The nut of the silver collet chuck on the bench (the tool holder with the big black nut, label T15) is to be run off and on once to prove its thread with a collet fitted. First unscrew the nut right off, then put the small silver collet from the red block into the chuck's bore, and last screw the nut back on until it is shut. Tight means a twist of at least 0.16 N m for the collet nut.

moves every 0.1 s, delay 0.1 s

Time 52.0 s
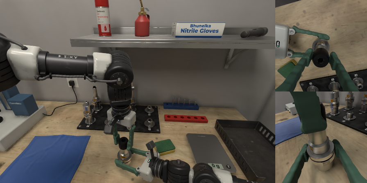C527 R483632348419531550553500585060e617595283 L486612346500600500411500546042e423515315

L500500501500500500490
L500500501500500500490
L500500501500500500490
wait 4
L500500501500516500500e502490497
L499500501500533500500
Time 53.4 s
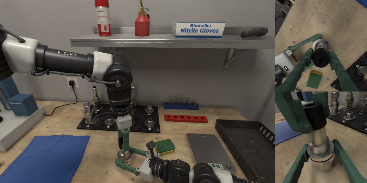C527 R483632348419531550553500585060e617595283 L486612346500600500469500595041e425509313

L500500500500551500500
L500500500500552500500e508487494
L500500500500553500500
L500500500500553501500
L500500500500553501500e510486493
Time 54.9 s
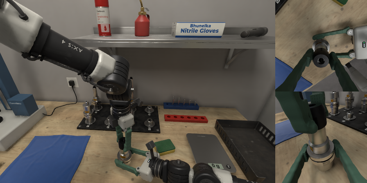C527 R483632348419531550553500585060e617595283 L486612346500600500549500413041e439490302

L499500500501550500500
L499500500500550500500e505496496
L499500500500550500500e501499499
L500500500501549500500e498501501
L500500500501545500500e492504504
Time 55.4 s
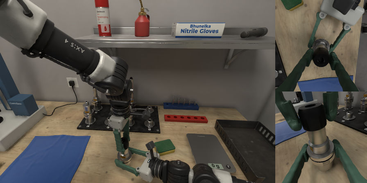C527 R483633348420531551554500584060e617595283 L486612346500600499461500408041e443487300

L500500499499538501500e490508507
L499500500499522501500
hold
hold
R500500500500498500530 L500500499500502500524
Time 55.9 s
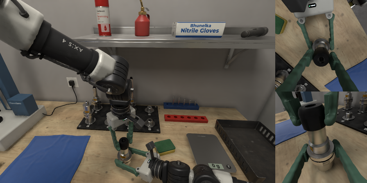C527 R483632348420531552554500584060e617595282 L486612346500600500421500439041e440489301

hold
hold
hold
L500500500500500500500
hold
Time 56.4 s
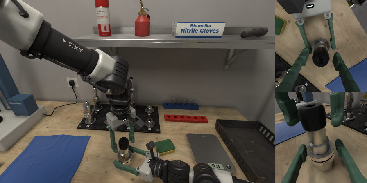C527 R483632348419531551553500585084e617595283 L486612346500600500420500440065e440489301

hold
R502499498 L501500501500493500500e494505505
R506498496 L501499501500484500500e486513511
R514495492 L501500501500470500500e479523517
R522492487 L501501501500456500500e474533521
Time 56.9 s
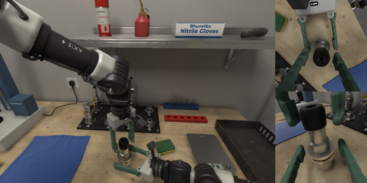C527 R484632347419531550553500585090e618594282 L486612346500600500427500432065e437491304

R530487483499501499500 L501501501499449498500e468541523
R537484479498501498500 L501502499499447495500e463548522
R539480479497501496500 L500502500500449491500e454545516
R537480480496502493500 L500504501502452485500
R534479482495502492500 L501504502505455482500
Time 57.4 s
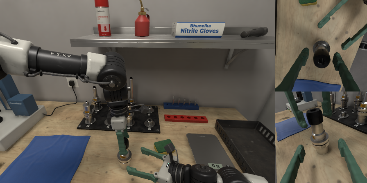C527 R501625338421535551555500584090e634586274 L487612346508600501508501400065e418513314

R532481483494502492500 L502505501508458482500
R532481485494503492500 L503504502510460483500
R531482486494503492500e516461498 L503504503513468484500
R527483487494502492500e513462500 L502504503516477484500
R520487491495501493500 L501505503519487484500
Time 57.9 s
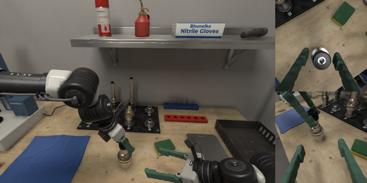C527 R518614329430550551559500581090e647569270 L488615348528591531573501432065e396525313

R513492495497501495500 L501504503520495484500
R507497498498501498500 L501504502518499486500
R503499499 L501502501516500488500
L502502501514501490500
L502502501513501491500
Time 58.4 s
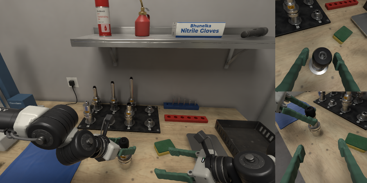C527 R525610326435557550561500580090e650560269 L489616349544566561581500442065e381542308

L501501501511501492500e471550475
L499501501510500493500
L500501502510501493500e481550473
L501501502510501493500e486552472
L500500503511501492500
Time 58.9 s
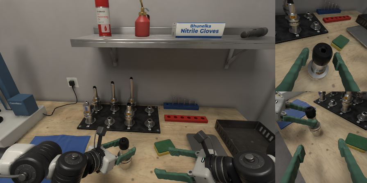C527 R525610326435557550560500580090e650560269 L489618349551548571581500442065e369566297

L500499503512500492500e497549473
L500501503513500492500
L500501502513500492500
L500500502512500492500
L501500502509500494500
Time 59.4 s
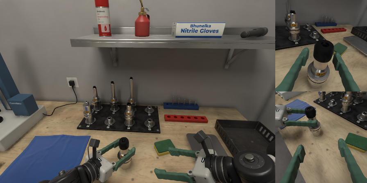C527 R525610326435557550560500580090e650560269 L489618349557527578581499441065e367588285

L501500501
hold
hold
L500500500501500500500
hold
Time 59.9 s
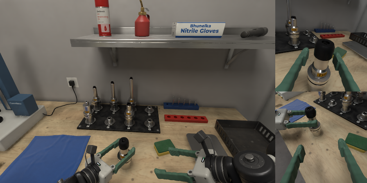C527 R525610326435557550560500580090e650560269 L489618350558518580581500441065e368593282

hold
L501501500
L501501499500500500460
L501501499500500500460
L500500500500500500460
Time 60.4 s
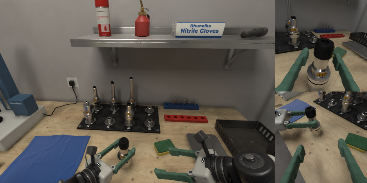C527 R525610326435557550560500580090e650560269 L489618350558517580581500441065e369593282

L500500501500500500460
L500500501500500500460
L500500500500500500464
hold
hold
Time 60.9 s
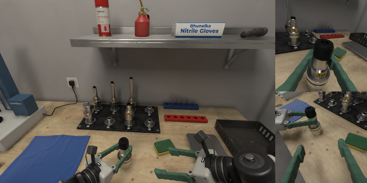C527 R525610326435557550560500580090e650560269 L489618350558517580581500441029e369593282

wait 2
L499497500
L499492500
L499482500
L500472500
R500499499 L501470499
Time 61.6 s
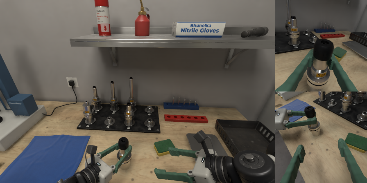C527 R525610326435557550560500580090e650560269 L489618349558518580581500441028e368592282

L501476498
L500485499e501495503
Le501497503
hold
hold
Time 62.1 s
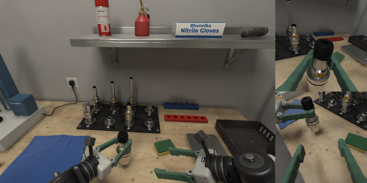C527 R525610326435557550560500580090e650560269 L489609349557518580581500442028e367589284

hold
hold
hold
L497496503500499500500
L494495507
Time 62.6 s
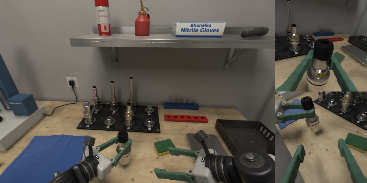C527 R525610326435557550560500580090e650560269 L489608349557517580581500442028e367589284

L489494513500498500500
L485493518500497500500
L478492527500495500500e492483502
L473489535501494500500e491479503
L468487540500493501500
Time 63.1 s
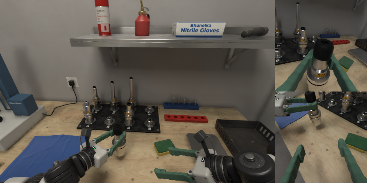C527 R525610326435557550560500580090e650560269 L482607358554517583584500446028e364584284

L465487543500493501500
L464486545500492500500
L463488544500492500500
L465488545500492500500e498485505
L467488547500492501500e502486508
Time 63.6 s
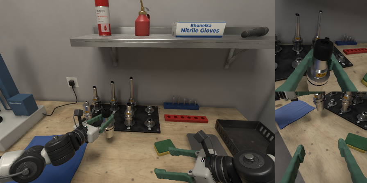C527 R525610326435557550561500580090e650560269 L465603382543517589590500457028e360575285

L474488550500493501500e507489512
L481489551500494500500e513492516
L494492548500496500500e520496521
L503494542e524499522
L509497533e523500519
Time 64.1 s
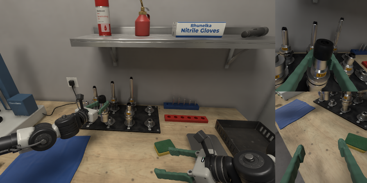C527 R525610326435557550561500580090e650560269 L454600411533517593594500466028e366571292

L508498524e520500516
L505500512
L501502503
L500500499
hold
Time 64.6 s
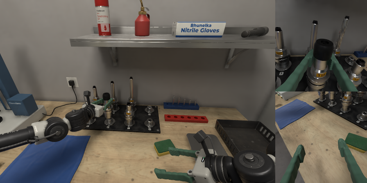C527 R525610326435557550561500580090e650560269 L456603421533517593594500467028e374572298

hold
hold
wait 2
L500495497
L500494496
hold
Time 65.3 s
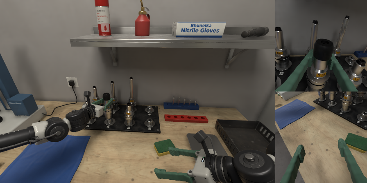C527 R525610326435557550560500580090e650560268 L457603421533517593594500467028e374572298

hold
hold
hold
L501498498
L502503498
L502508498
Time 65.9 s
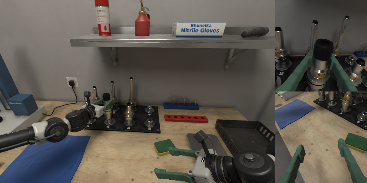C527 R525610326435557550560500580090e650560269 L457603420533517593594500467028e374572298

L501511498
L501512498
L500511498
L500509498
L500506498
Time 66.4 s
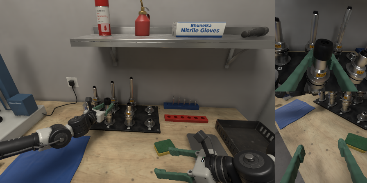C527 R525610326435557550560500580090e650560269 L457611420533517593594500467028e376577298

L500501498
hold
hold
L501501499499500500540
L501501499499500500540
L501501499500500500540
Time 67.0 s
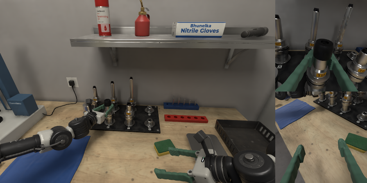C527 R525610326435557550560500580090e650560269 L457613421532517593594500467028e377578298

L500501499500500500540
hold
hold
hold
hold
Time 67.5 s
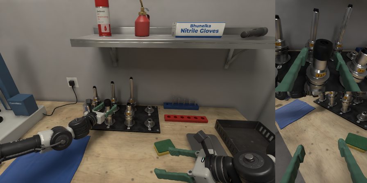C527 R525610326435557550560500580090e650560269 L457613421533516593594500467070e377578298

L500501499
L499500495
L496498489
L492496480499500500500
L489494471498500501500
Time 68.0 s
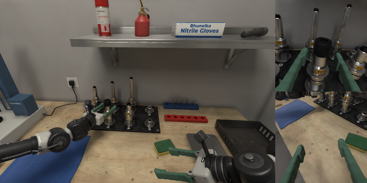C527 R525610326435557550560500580090e650560269 L456613418532517593594500467070e375578297

L487488462496500502500e469483482
L486483457493500503500e466475480
L487479461489500503500e469469482
L490477466487501504500e475460488
L491476470487501505500e483457494
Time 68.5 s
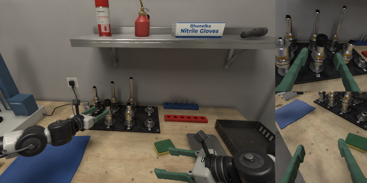C527 R525610326434557550560500580090e650560269 L449605398531530590595499467070e360569288

L490479473486500505500e489461497
L490482477487500504500
L492487484491500503500
L495493491494500503500
L498497497
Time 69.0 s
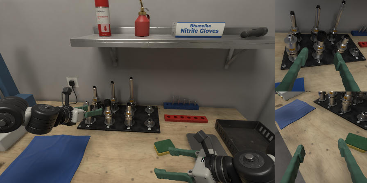C527 R525610326435557550560500580090e650560269 L445596386529548583594500467070e354552285

hold
hold
hold
hold
hold
L500501501
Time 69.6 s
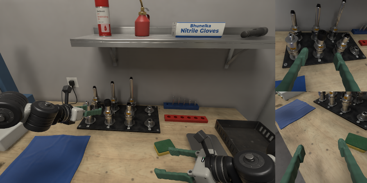C527 R525610326435557550560500580090e650560269 L445595385529550582594500467070e354550286

L500502502
hold
hold
hold
hold
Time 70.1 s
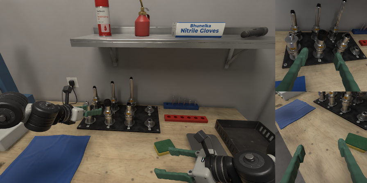C527 R525610326435557550560500580090e650560269 L445596386529550582594500467070e354550286

hold
hold
hold
hold
hold
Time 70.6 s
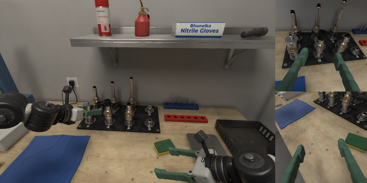C527 R525610326435557550560500580090e650560269 L445596386529550582594500467070e354550286

done
